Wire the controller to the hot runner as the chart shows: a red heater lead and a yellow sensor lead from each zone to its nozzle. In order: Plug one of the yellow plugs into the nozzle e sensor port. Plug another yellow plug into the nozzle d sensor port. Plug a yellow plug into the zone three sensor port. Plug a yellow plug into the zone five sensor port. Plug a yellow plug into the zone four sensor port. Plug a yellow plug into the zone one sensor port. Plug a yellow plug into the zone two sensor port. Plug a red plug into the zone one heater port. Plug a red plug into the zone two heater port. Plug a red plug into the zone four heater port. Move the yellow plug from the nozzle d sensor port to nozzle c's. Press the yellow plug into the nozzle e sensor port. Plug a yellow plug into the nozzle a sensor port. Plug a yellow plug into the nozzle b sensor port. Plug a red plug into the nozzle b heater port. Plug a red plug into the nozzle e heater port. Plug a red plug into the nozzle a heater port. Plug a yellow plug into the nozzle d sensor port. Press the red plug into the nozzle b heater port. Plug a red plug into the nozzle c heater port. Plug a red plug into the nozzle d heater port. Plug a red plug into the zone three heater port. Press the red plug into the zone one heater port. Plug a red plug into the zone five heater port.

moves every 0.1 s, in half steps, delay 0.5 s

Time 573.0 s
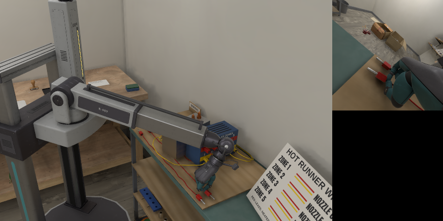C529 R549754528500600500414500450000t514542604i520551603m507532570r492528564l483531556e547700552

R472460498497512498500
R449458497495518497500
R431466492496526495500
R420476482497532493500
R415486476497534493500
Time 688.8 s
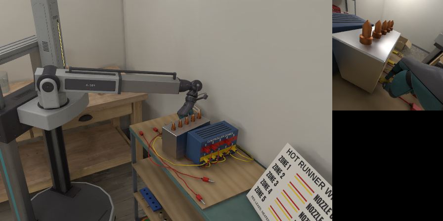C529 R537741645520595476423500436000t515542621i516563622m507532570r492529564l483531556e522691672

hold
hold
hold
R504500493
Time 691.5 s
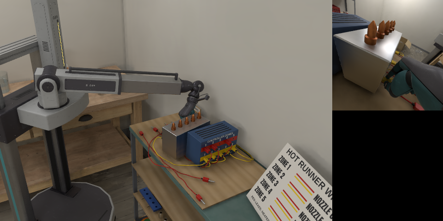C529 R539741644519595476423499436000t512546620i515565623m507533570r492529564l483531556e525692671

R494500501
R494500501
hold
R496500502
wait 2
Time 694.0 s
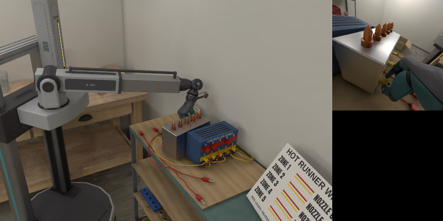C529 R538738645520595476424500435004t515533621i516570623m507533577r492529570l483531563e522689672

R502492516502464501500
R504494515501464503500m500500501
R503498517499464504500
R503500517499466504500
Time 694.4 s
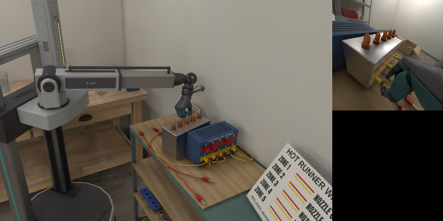C529 R536732650524595482439500420008t515529622i515568623m506535583r491531577l482532569e514683677

R506500516498466503500
R509498516498464503500
R509500516498464503500
R509500518499466502500
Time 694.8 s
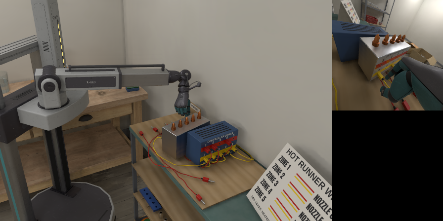C529 R536730655526596490464500407007t515529622i515566623m507536586r492531578l482532570e506681680

R509500518499466502500
R510498517498464503500
R512500515498464503500
R513500513499464504500
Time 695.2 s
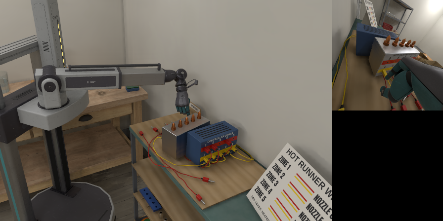C529 R537730659524597495490497401007t515529622i515566623m507536586r492531578l482532570e501681682

R514500512499466504500
R515498510498466503500
R517498511496464502500
R517500511497464501500
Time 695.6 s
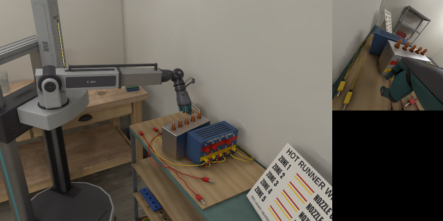C529 R539730663523597499514496401007t515529622i515566623m507536586r492531578l482532570e496681682

R515502510497464501500
R516502508496464499500
R517504507494466498500
R517504507494466498500
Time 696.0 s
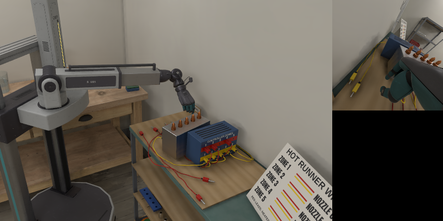C529 R542730667518598503543495410007t515529622i515566623m507536586r492531578l482532570e494681681

R519506508496464499500
R520508506496466499500
R520508506494466498500
R520508506494464498500
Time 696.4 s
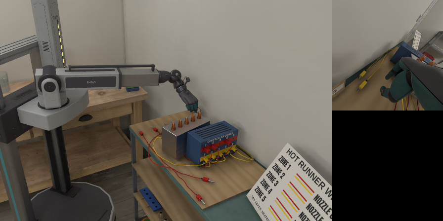C529 R545730669516599505564493423007t515529622i515566623m507536586r492531578l482532570e493682678

R519508503494464501500
R518508502496466499500
R518508502496466499500
R518508502496466499500
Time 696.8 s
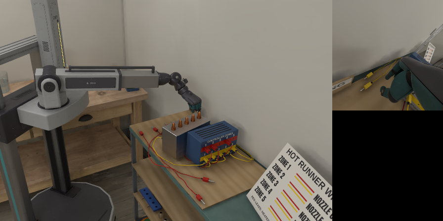C529 R550732672515599504583489446007t515529622i515566623m507536586r492531578l482532570e493683675

R516510501497464498500
R516512498498464496500
R517514497501464496500
R518516495501464496500
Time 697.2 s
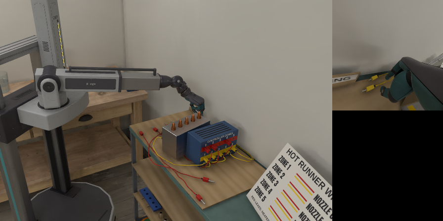C529 R554734673514599503594487468007t515529622i515566623m507536586r492531578l482532570e495685670

R519518493499464494500
R518520491499464494500
R517520492499464497500
R518520491499466497500
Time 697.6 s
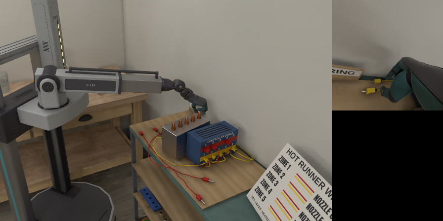C529 R558736674515599503599485498007t515529622i515566623m507536586r492531578l482532570e498688665

R514518493499474497500
R509512494501482498500
R503504495501490498500
hold
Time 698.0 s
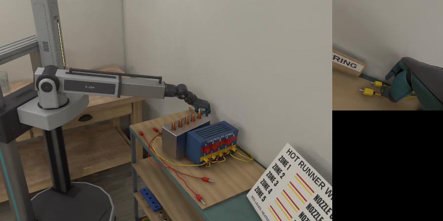C529 R562740673517598506595482525007t515529622i515566623m507536586r492531578l482532570e503692656

hold
R501500498
hold
hold
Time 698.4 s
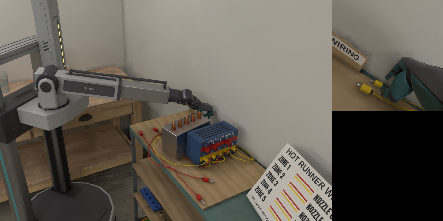C529 R565744672518598509588480543007t515529622i515566623m507536586r492531578l482532570e509696650

R498498499
hold
R500500500
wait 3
R500500500
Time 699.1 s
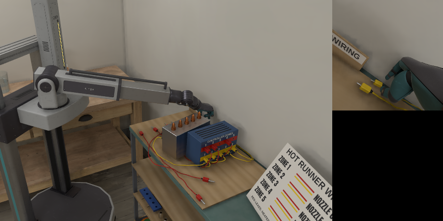C529 R565744672518598509587480545007t515529622i515566623m507536586r492531578l482532570e509696650

R500504500
R501508503
R501510503
R502510501
R500510500
R500510500
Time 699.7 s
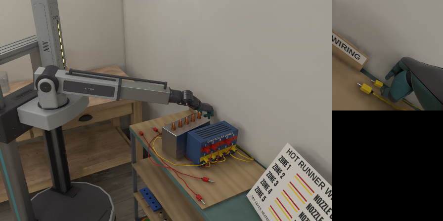C529 R565744673518598509587480545007t515529622i515566623m507536586r492531578l482532570e509696650

R499512497
R501512496
R501510498
R501510498
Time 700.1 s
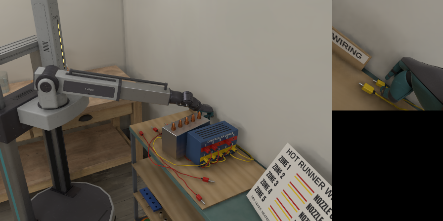C529 R565747673518598509587480545007t515529622i515566623m507536586r492531578l482532570e509698651

R499508497
R499504497
hold
hold
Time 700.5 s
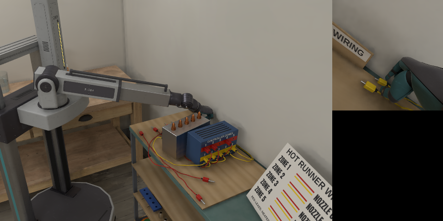C529 R565749673518598509587480545007t515529622i515566623m507536586r492531578l482532570e509700651

R498502496502502504500
R494502494503504509500
R492502494504506512500t501499500
R492502494505506513500
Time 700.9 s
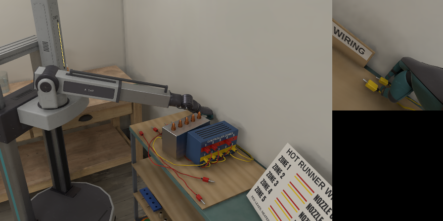C529 R565751673518598509587480545007t515529622i515566623m507536586r492531578l482532570e509702651

R493500493505504513500
R494500494505504513500
R496500495505506513500t500499500
R494500494505506513500
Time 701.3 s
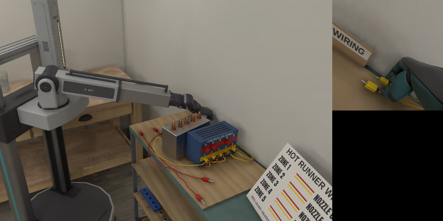C529 R564751673514598510589483543007t515530622i515567623m507536586r492531578l482532570e510701650

R494502494507506514500
R496502495505504513500
R499500494503502509500
hold
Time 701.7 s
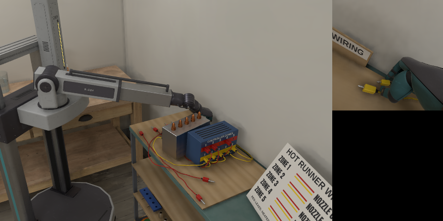C529 R563751672504599514592490538007t515529622i515566623m507536586r492531578l482532570e511700649

hold
hold
R502500497500498500500
R503500495499496502500
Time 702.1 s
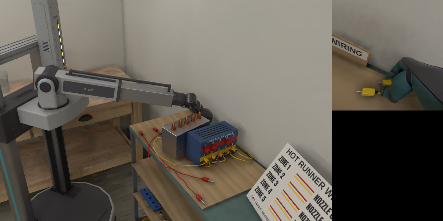C529 R561751672496598518594497535008t515529622i515566623m507536586r492531578l482532570e514699648

R504500493499494502500
R506500492499494502500
R507500493498494503500
R506500494499494504500
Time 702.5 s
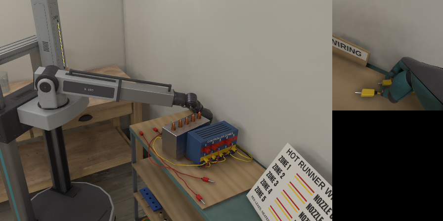C529 R561751672494598518594499535008t515529622i515566623m507536586r492531578l482532570e515699647

hold
hold
hold
Rt500504500i501496499
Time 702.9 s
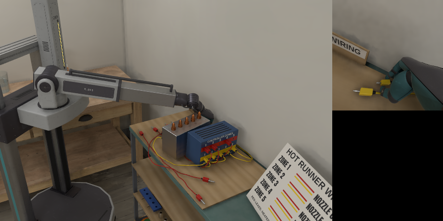C529 R562752670493598517592500538008t515529622i515566623m507536586r492531578l482532570e517699646

Rt500505500i501495499
Ri500497500
Rt499505500i499502501
hold
Rt499499500i500498500
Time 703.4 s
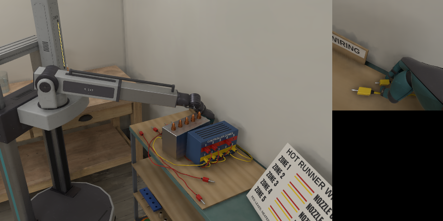C529 R563752670490598517591502541008t515529622i515566623m507536586r492531578l482532570e519698645

Rt500498500i501495499
hold
hold
Rt501509497i500498500r500500499
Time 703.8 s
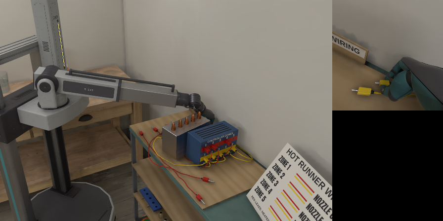C529 R563752670490598517591502541002t515533622i516563622m507536586r492531578l482532570e519698645

Rt503526489i503481494m500499497r500499496l501499498
Rt506538478i507466484m500498496l501499496
Rt506537477i509460478m500498496r500499496l502499496
Rt506537477i509458476m500498496r500499496l502499496
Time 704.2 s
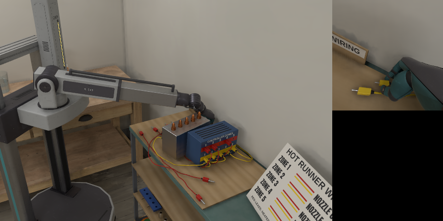C529 R563752670490598517591502541002t515532622i516561622m507536586r492531578l482532570e519698645

Rm500498496r500499496l501500496
Rm500499496r500499496l501499496
Rm500499496r500499496l501499496
Rm500499496r500499496l501500496
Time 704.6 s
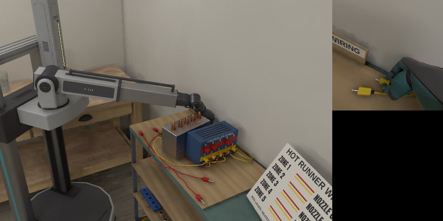C529 R563752670490598517591502541000t515538621i516561622m507536585r492531577l482532569e519698645

Rm500499496r500499496
Rm500499496r500499496
Rt505537476m500499496r500500496l500500498
Rm500499496r500500496
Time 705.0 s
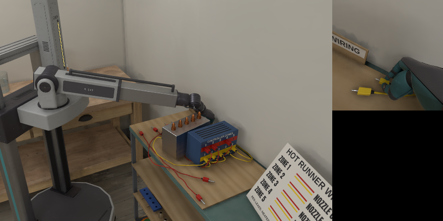C529 R563752670490598517591502541000t516539621i516560622m506533580r492530572l483531563e519698645

hold
Rt506537477i509458476m500500497r500500497
hold
R497488501501504498500
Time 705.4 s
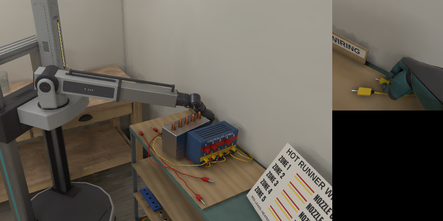C529 R563752670490598517591502541000t516539621i516560622m507533576r492529568l484531559e519698645

R491474506501514498500
R486464510501524498500
R485462512502530497500
R483466510502534497500
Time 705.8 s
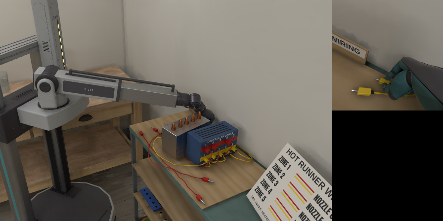C529 R563752670490598517591502541000t515539621i516560622m507532571r492528565l483530557e519698645

R481472511501534498500
R480478508500534500500
R482480505500534500500
R482484505500534500500
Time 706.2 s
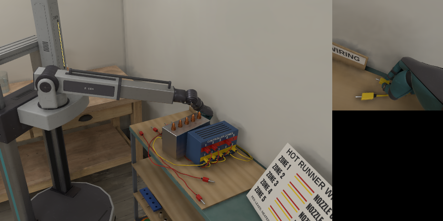C529 R561746672494598519596501528000t515539621i516560622m507532570r492528564l483530556e515694648

R482486502499536502500
R481488504499536502500
R479488503500536500500t505536477i509458475l500501501
R478488500500534500500
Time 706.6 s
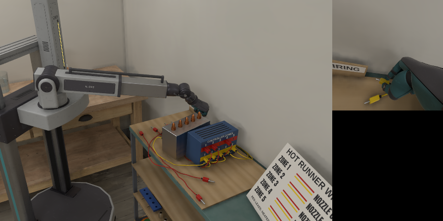C529 R557740674500598520600499502000t515539621i516560622m507532570r492528564l483530556e505689655

R478488497500534500500
R478490497500534500500
R479492495499536502500
R480494491499536502500
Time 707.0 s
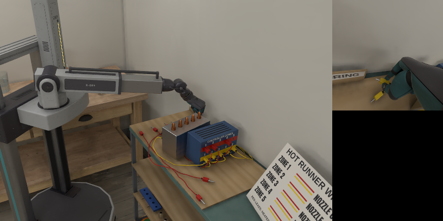C529 R553737675505598520597500476000t515539621i516560622m507532570r492528564l483530556e499686663

R481496489500534500500
R481496489500534500500
R482494488499534502500
R480494487499536502500t511536478
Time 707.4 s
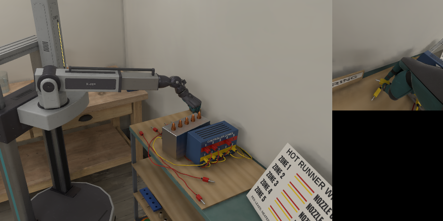C529 R548735675511598518587500451000t514539621i516560622m507532570r492528564l483531557e493684669

R480496484499536502500
R480496484499534502500
R480496484500534500500t513537477i508459476
R480498484502536501500
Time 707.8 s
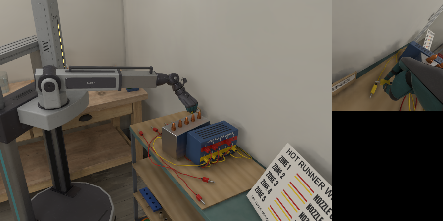C529 R544734673515598515571499430000t510539620i517559622m507532570r492528564l483531557e490683675

R480500484501534503500t514537477
R481500482499534502500
R480500479499534502500
R482500476499536502500
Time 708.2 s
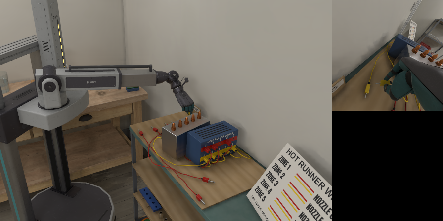C529 R539733670518598510550499413000t509539621i517559622m507532570r492528564l483531557e490682679

R484500474500534500500t515537477m500501500
R484500474502534501500
R484500474501536503500
R486500474499536502500
